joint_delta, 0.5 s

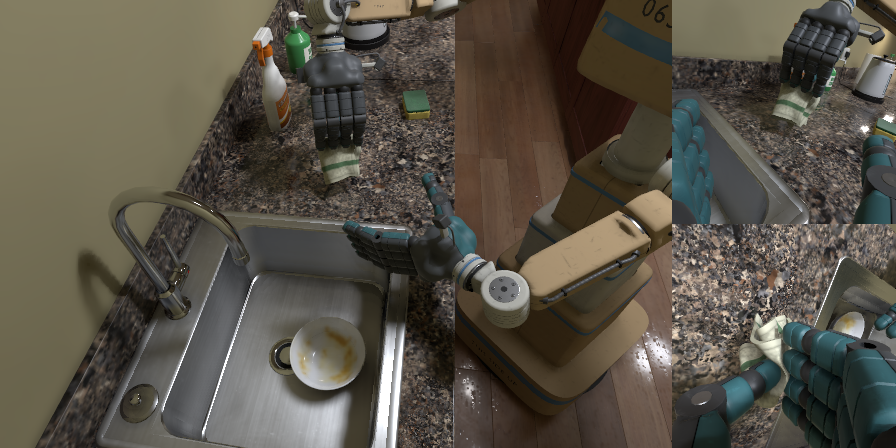R joints 20 50 86 -109 90 122, 553 -414 1008, 25 38 -89, 37 81 45, 1, tips 0 -17 179, 43 9 183, 14 9 184, -14 9 184, -43 9 183. L joints 45 -5 33 89 -74 -1, 592 -167 991, 0 -99 -11, -97 -2 23, 156, tips 0 97 180, 43 -93 183, 14 -93 183, -14 -93 183, -43 -93 183. Torso joints 630. Camera 974 258 1650, -32 -56 -77, -81 58 -8

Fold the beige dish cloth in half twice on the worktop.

R537472500435576339499t500520491i500491496m500491496r500491496l500491496 L499500502499500501500
